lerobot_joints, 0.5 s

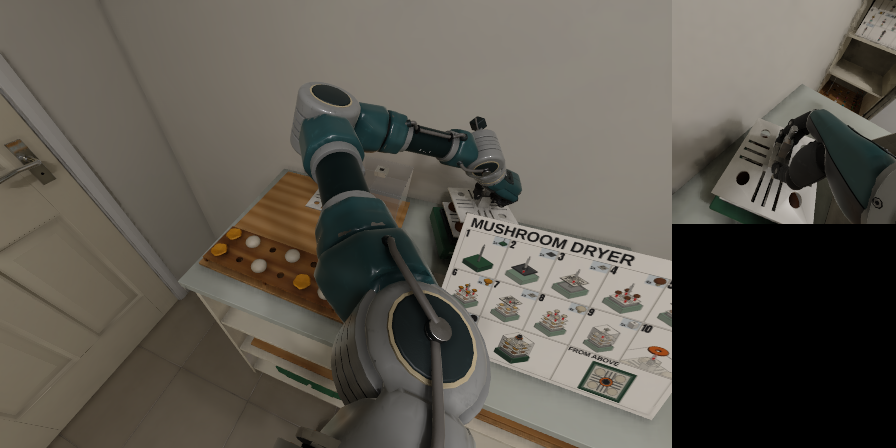R joints 104 52 94 101 -74 -34 5, -85 -730 177, 11 -38 -92, -95 -30 1, 23, tips 14 27 124, 24 65 125, 5 65 125, -10 43 56, -22 42 51. Torso joints 740. Base. Head -68 45. Camera 82 -80 614, 26 -65 -71, -93 -37 0
{"j1.pos": 103.6, "j2.pos": 51.6, "j3.pos": 93.9, "j4.pos": 101.1, "j5.pos": -74.4, "j6.pos": -33.6, "j7.pos": 5.3, "grip.pos": 24, "thumb_x.pos": 13.8, "thumb_y.pos": 26.8, "thumb_z.pos": 123.9, "index_x.pos": 24.1, "index_y.pos": 64.6, "index_z.pos": 125.0, "middle_x.pos": 4.9, "middle_y.pos": 64.8, "middle_z.pos": 125.1, "ring_x.pos": -10.1, "ring_y.pos": 42.6, "ring_z.pos": 55.7, "little_x.pos": -21.9, "little_y.pos": 41.8, "little_z.pos": 50.8, "t1.pos": 740.3, "forward.pos": 0.0, "left.pos": 0.0, "turn_left.pos": 0.0, "pan.pos": -68.0, "tilt.pos": 45.0}

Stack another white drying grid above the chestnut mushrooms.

{"j1.pos": 103.0, "j2.pos": 52.4, "j3.pos": 96.2, "j4.pos": 100.2, "j5.pos": -73.1, "j6.pos": -31.9, "j7.pos": 4.4, "grip.pos": 9, "thumb_x.pos": 17.8, "thumb_y.pos": 45.8, "thumb_z.pos": 118.9, "index_x.pos": 23.2, "index_y.pos": 57.4, "index_z.pos": 123.1, "middle_x.pos": 5.0, "middle_y.pos": 58.7, "middle_z.pos": 122.9, "ring_x.pos": -10.6, "ring_y.pos": 42.1, "ring_z.pos": 56.3, "little_x.pos": -21.3, "little_y.pos": 41.0, "little_z.pos": 51.4, "t1.pos": 740.2, "forward.pos": -0.2, "left.pos": -0.1, "turn_left.pos": 0.0, "pan.pos": -68.0, "tilt.pos": 45.0}
